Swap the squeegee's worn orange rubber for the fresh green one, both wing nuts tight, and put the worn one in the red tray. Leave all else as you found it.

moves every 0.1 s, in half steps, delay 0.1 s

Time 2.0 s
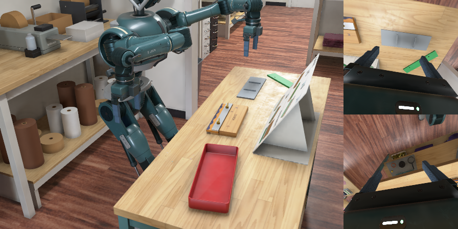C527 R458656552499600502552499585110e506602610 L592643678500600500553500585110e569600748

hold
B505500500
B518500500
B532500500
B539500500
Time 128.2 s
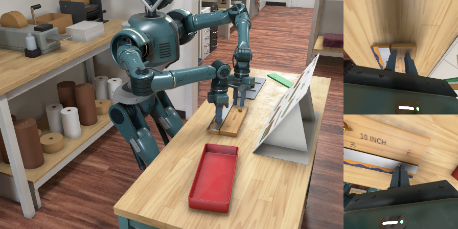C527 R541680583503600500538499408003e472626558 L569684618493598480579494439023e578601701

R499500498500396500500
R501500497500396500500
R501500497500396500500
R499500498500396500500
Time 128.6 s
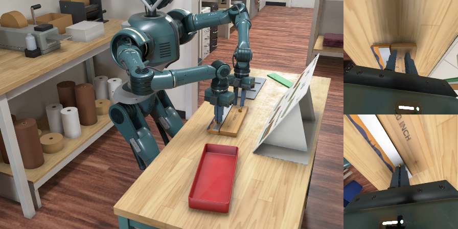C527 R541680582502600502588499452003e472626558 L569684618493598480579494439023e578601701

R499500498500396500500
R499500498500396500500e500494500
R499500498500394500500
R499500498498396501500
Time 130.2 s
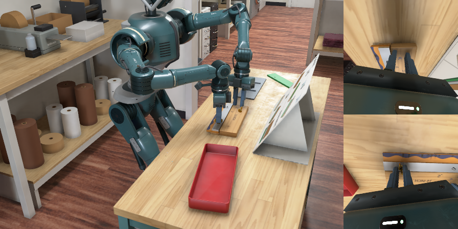C527 R544680581498600501512499599027e472625558 L569684618493598480579494439023e578601701

hold
hold
hold
hold
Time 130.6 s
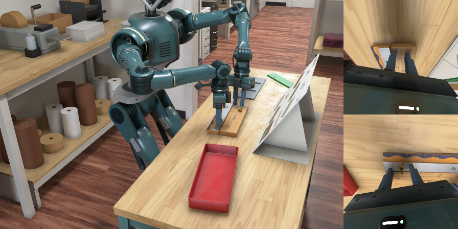C527 R544680581498600501512499599043e472625558 L569684618493598480579494439023e578601701

R502502499500508500500
R501502502500544500500
R501500502500582500500
R502498499500600500500
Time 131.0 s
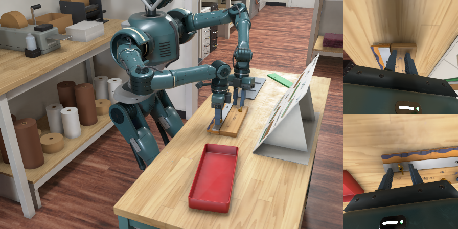C527 R544680581498600502543499590043e472625558 L569684618493598480579494439023e578601701

R501498497500604500500
R502500499500604500500
R502500499500604500500
R502500499500606500500
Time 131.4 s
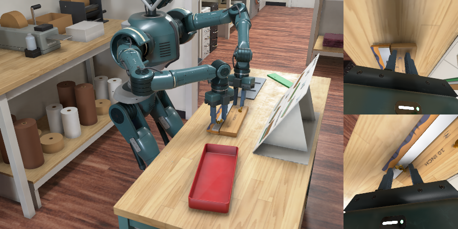C527 R543679580500600502594499534043e472626558 L569684618493598480579494439023e578601701

R500502500500604500500e500498500
R500502500500604500500
R499500498500604500500
R499502498500604500500
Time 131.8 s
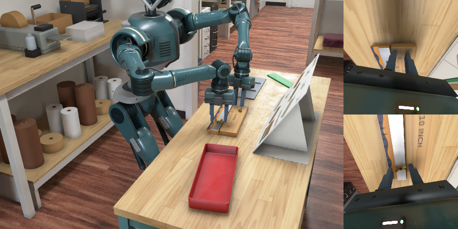C527 R541679581502600501590499457043e472627558 L569684618493598480579494439022e578601701

R502502499500604500500
R502500499500604500500
R500500500500604500500e500498500
R501500502500604500500
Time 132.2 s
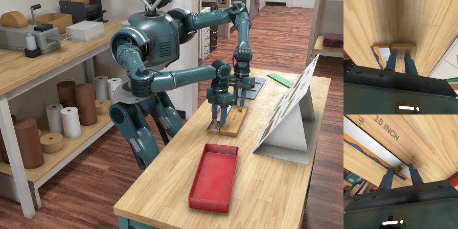C527 R541680583502600500534499406043e472627558 L569684618492598480579494439023e578601701

R501500502500598500500
R500502500500562500500
hold
hold
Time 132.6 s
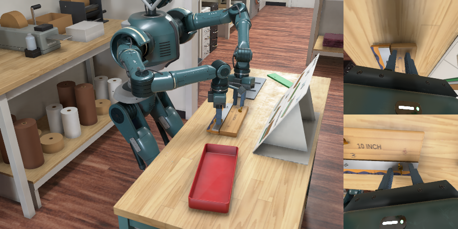C527 R541680584502600499487499401043e472628558 L569684618493598480579494439022e578601701

hold
R503500501500500500460
R503502501500500500460
R503502501500500500461
R500502500
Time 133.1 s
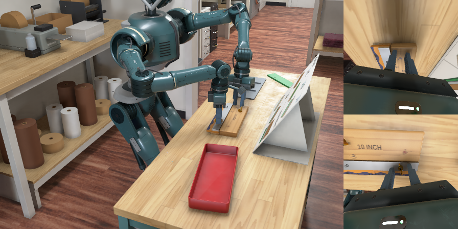C527 R542680584502600499488499401026e472628558 L569684618492598480579494439023e578601701

hold
hold
hold
hold
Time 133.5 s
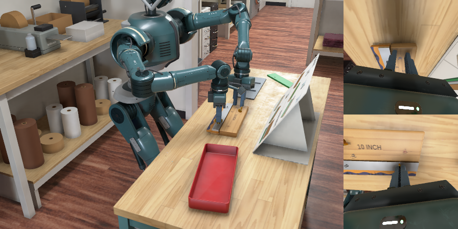C527 R541680584502600499487499401003e472628558 L569684618493598480579494439023e578601701

hold
hold
R502500499500476500500
R502500499500434500500
R500500500500406500500
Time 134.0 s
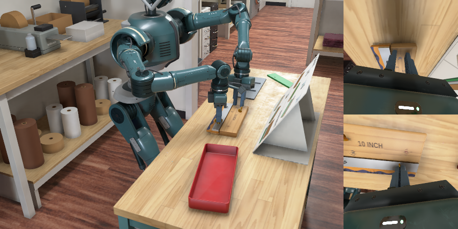C527 R541680583502600499520499402003e472628558 L569684618493598480579494439022e578601701

R500500500500398500500
R500500500500396500500
R500500500500396500500
R500500500500396500500e499488498
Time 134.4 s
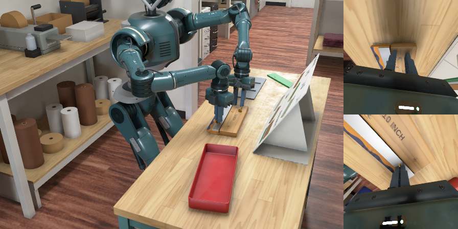C527 R541680582502600501577499436003e472627558 L569684618492598480579494439023e578601701

R502500499500396500500
R502500499500396500500
R502500499500394500500
R500500500500394500500
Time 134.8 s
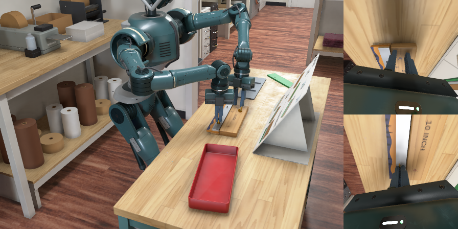C527 R542680581501600502600499509003e472626558 L569684618493598480579494439023e578601701

R500500500500396500500
R500500500500396500500
R500500500500396500500
R500500500500396500500
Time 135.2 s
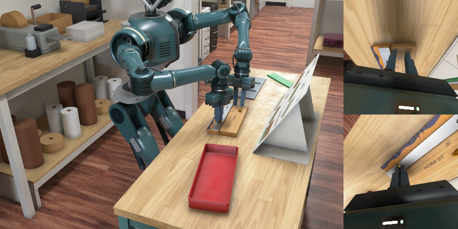C527 R543680581499600502564499577003e472626558 L569684618492598480579494439023e578601701

R500500500500396500500
R500500500498418501500
R500500500498460501500
R500500500500490500500
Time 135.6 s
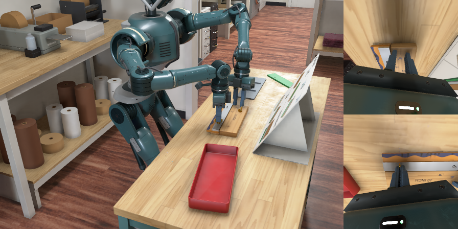C527 R544680581498600501512499599003e472626558 L569684618492598480579494439023e578601701

hold
hold
R500500500500500500540
hold
hold
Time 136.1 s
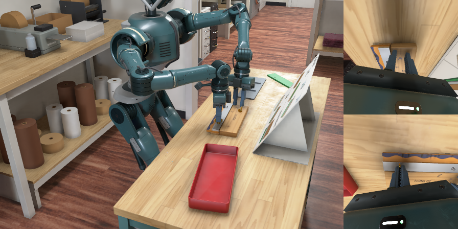C527 R544680581498600501512499599017e472626558 L569684618493598480579494439022e578601701

hold
hold
hold
hold
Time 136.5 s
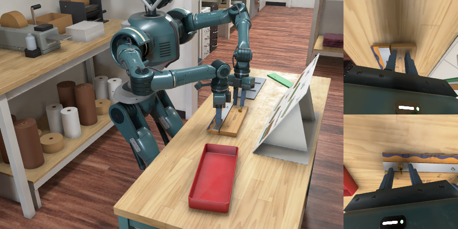C527 R544680581498600501512499599043e472626558 L569684618493598480579494439023e578601701

hold
R500500500500524500500
R502500499500566500500e500496500
R502502499500594500500
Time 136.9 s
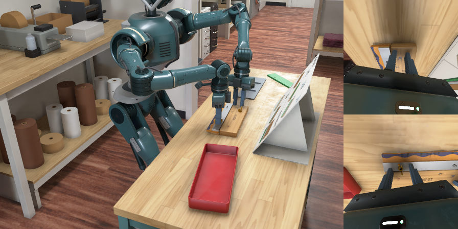C527 R544679581499600502543499590043e472626558 L569684618493598480579494439023e578601701

R502502499500602500500
R500502500500604500500
R500502500500604500500
R500502500500604500500e497498499
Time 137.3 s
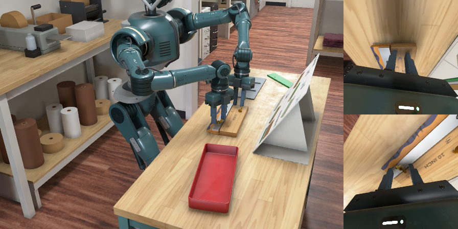C527 R542680581500600502590499543043e472626558 L569684618492598480579494439022e578601701

R502500499502604499500
R502500499502604499500
R500500500500606500500
R500500500500606500500
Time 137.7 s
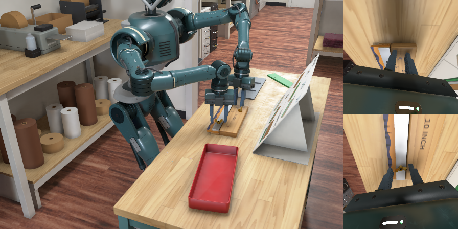C527 R541680581502600502594499466043e472627558 L569684618493598480579494439023e578601701

R502500499500604500500
R502500499500604500500
R500500500500604500500e502494499
R500500500500604500500
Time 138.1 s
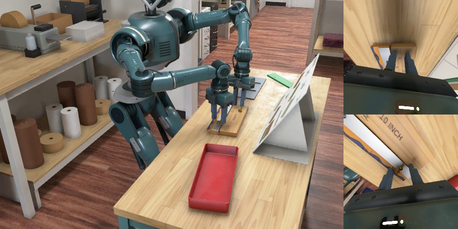C527 R541680583503600500533499406043e472627558 L569684618493598480579494439022e578601701

R502500499500604500500
R502500499500580500500
R502502499500538500500
R500502500500510500500
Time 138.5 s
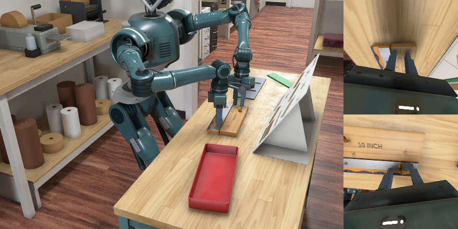C527 R542680584502600498487499401043e472627558 L569684618493598480579494439023e578601701

hold
hold
R502500499500500500460
R502500499500500500460
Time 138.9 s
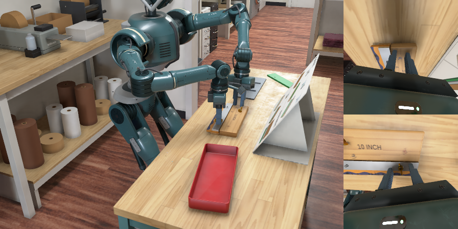C527 R542680584502600498487499401035e472627558 L569684618493598480579494439023e578601701

R502500499500500500461
hold
hold
hold
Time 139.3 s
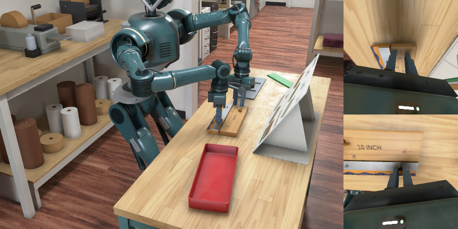C527 R542680584502600498487499401003e472627558 L569684618493598480579494439023e578601701

hold
hold
R500502500500476500500
R500502500501434502500
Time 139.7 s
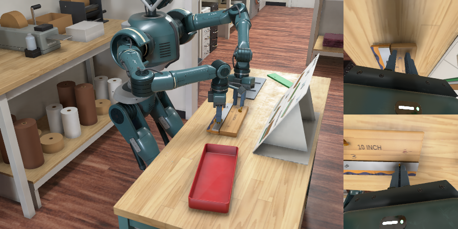C527 R541680584503600499501499400003e472627558 L569684618493598480579494439023e578601701

R499502498501406502500
R499502498500398500500
R499502498500396500500
R499502498501394502500
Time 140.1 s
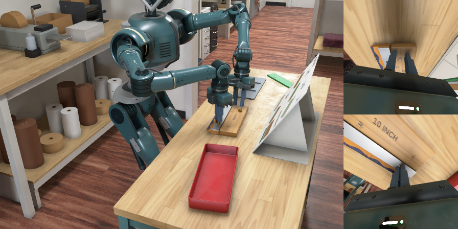C527 R541680582503600501570499429003e472627558 L569684618493598480579494439023e578601701

R499502498501394502500
R499502498500396500500e500494500
R501502497500396500500
R500502496498396501500
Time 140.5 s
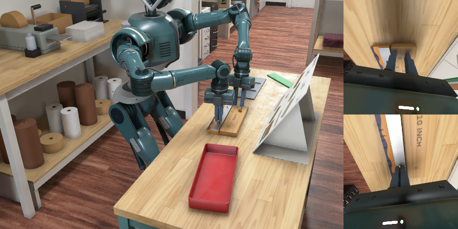C527 R542680581501600503600499500003e472626558 L569684618493598480579493439022e578601701

R500502496498396501500
R500502496500396500500
R500502496498396501500
R500502496498396501500
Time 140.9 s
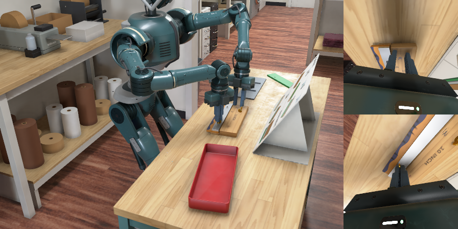C527 R543680581499600503571499571003e472626558 L569684618493598480579493439022e578601701

R501502497498396501500e502490499
R501502497500396500500
R502502499500420500500
R502502499499460498500
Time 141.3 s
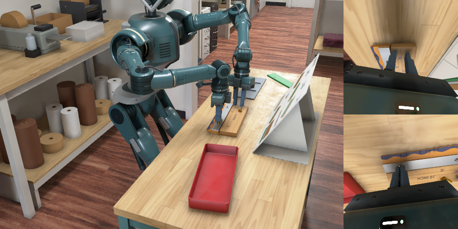C527 R544679581498600502514499599003e472625558 L569684618493598480579494439023e578601701

hold
hold
R502502499500500500540
hold
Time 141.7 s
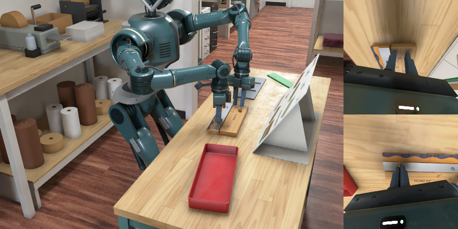C527 R544680581498600502512499599006e472625558 L569684618493598480579494439023e578601701

hold
R500500500
hold
hold
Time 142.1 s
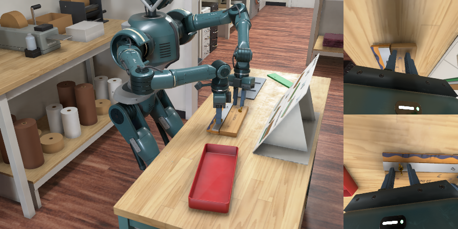C527 R544680581498600502512499599043e472625558 L569684618493598480579494439023e578601701

hold
hold
R500502500500508500500
R500502500500544500500
R502500499500582500500
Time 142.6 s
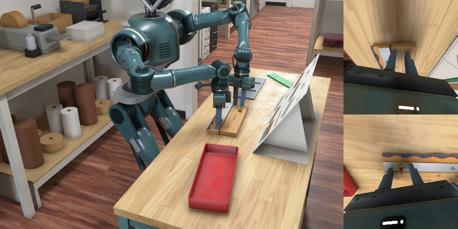C527 R544680581498600502519499598043e472625558 L569684618493598480579494439023e578601701

R502500499500600500500
R503500501500604500500
R501500502500604500500
R500502500500604500500
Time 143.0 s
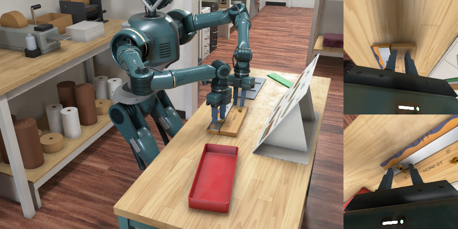C527 R543679581500600502580499560043e472626558 L569684618493598480579494439023e578601701

R499502498500604500500
R501502497500606500500e500496500
R501500497500604500500
R502500499500604500500
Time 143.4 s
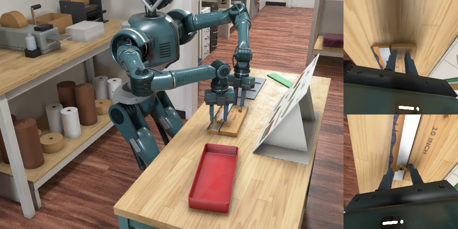C527 R542680581502600502599499485043e472626558 L569684618493598480579494439023e578601701

R502502499500604500500
R503502501500604500500
R501502502500604500500
R500500500500604500500
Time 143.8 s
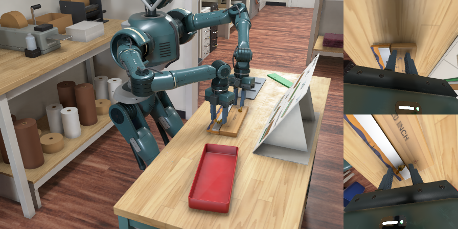C527 R541680583502600500551499414043e472627558 L569684618493598480579494439023e578601701

R500500500502604499500
R500502500502598499500e497496499
R500502500500562500500
hold
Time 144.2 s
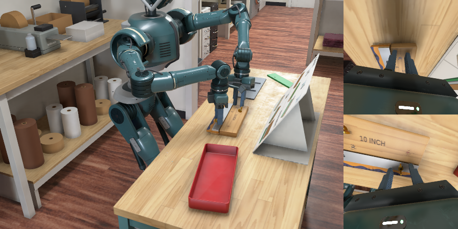C527 R541680584502600499491499400043e472627558 L569684618493598480579494439023e578601701

hold
hold
R502500499500500500460
R502500499500500500460
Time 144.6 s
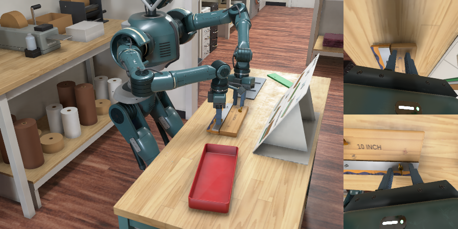C527 R541680584502600499487499401036e472627558 L569684618493598480579494439023e578601701

R502500499500500500460
hold
hold
hold
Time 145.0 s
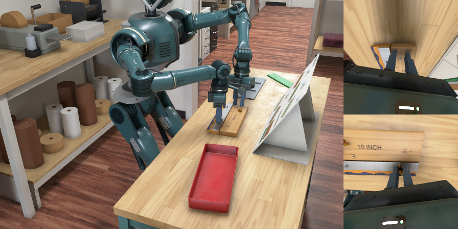C527 R542680584502600499487499401003e472627558 L569684618493598480579494439023e578601701

hold
hold
R500500500500476500500
R499500498500434500500
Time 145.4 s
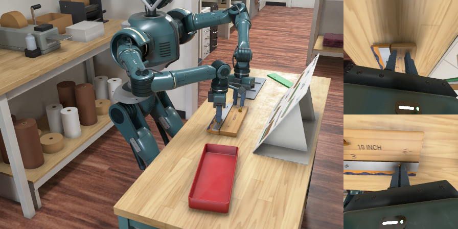C527 R541680584503600499501499400003e472627558 L569684618492598480579494439023e578601701

R499498498500406500500
R499498498500398500500
R499498498500396500500
R499498498500396500500
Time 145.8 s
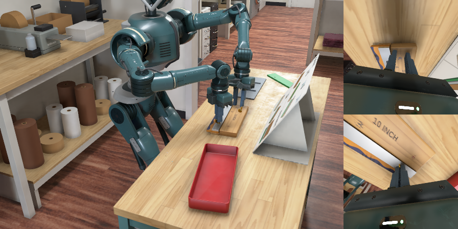C527 R541680582503600501563499422003e472627558 L569684618492598480579494439023e578601701

R501496497500396500500
R501496497500396500500
R501496497498396501500
R502496499498396501500
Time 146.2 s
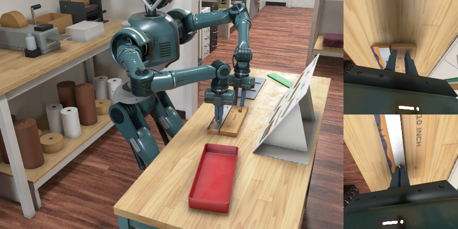C527 R542679581502600502599499490003e472627558 L569684618493598480579494439022e578601701

R502500499500396500500e500492500
R500500500500396500500
R500500500500396500500
R500502500500394500500
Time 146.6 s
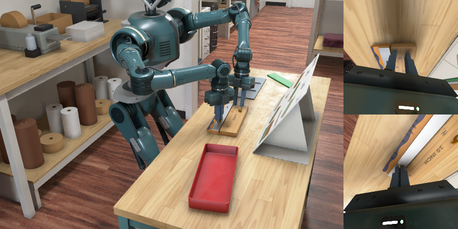C527 R543679581500600502571499570003e472625558 L569684618493598480579494439022e578600701

R502500499500394500500
R501498497500396500500
R501498497498420501500
R500500500498462501500
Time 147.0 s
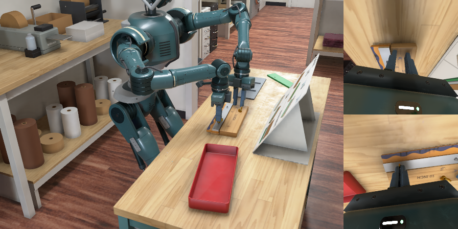C527 R544679581498600501517499599003e472625558 L569684618493598480579494439022e578600701

R500502500500490500500
hold
hold
R500496500
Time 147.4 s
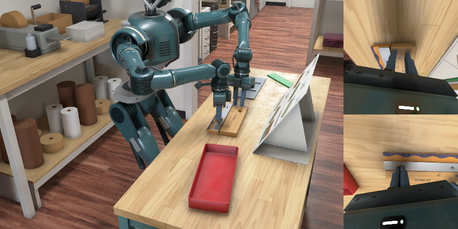C527 R544679581498600501512499599003e472625558 L569684618493598480579494439022e578601701

R501492502
R501490502
R503492501
R510494498
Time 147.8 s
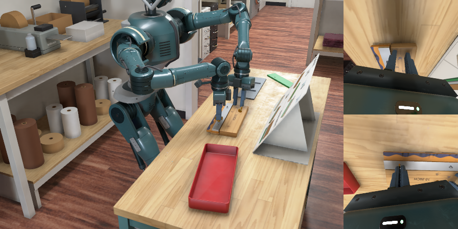C527 R545677581498600501513499599003e472625558 L569684618493598480579494439022e578601701

R521496497
R529500495
R533502496
R535502495
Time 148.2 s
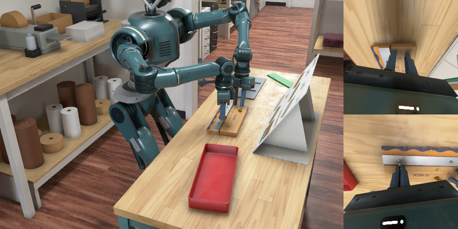C527 R551677580498600501512499599003e477625560 L569684618493598480579494439022e578600701

R536502497
R533504496
R531504496
R523508498
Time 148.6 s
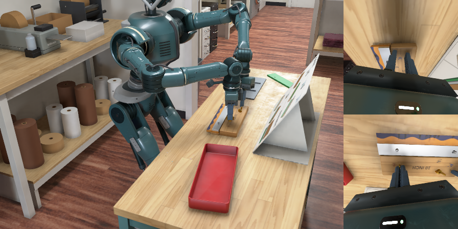C527 R557677580498600501513499599003e483625562 L569684618492598480579494439022e578601701

R514512498
R507514497
R505512497
R502510499
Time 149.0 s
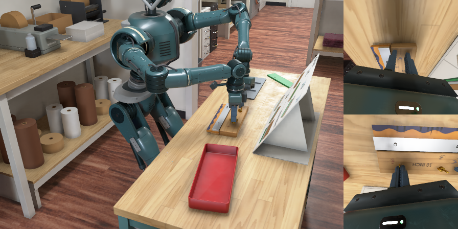C527 R559680579498600501513499599003e485626563 L569684618492598480579494439023e578601701

hold
R500504500
hold
hold
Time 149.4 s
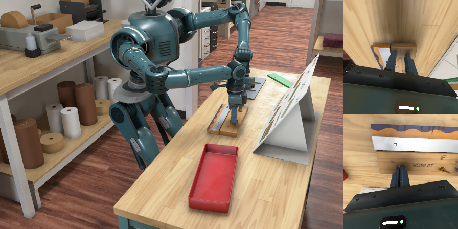C527 R559680579498600501513499599003e485626563 L569684618492598480579494439022e578601701

hold
R502500499501500502520
hold
R501500502500500500500
hold
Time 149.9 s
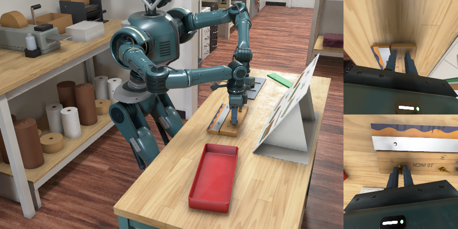C527 R559680580498600501512499599023e485626563 L569684618492598480579494439022e578601701

hold
hold
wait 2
R502492499 L496490502498516496500
R502484499 L495472503495532494506
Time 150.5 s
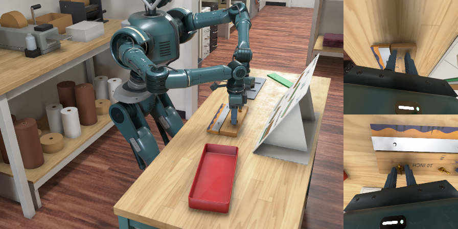C527 R559680579498600501513499599023e485626563 L568683618492598480576493435023e578600701

R501480502 L494464501493538490500
R498480501500500500507 L492474502493536490512
R495484498504502498500 L487486501494536492500
R488490497508506498512 L487492501494538492511
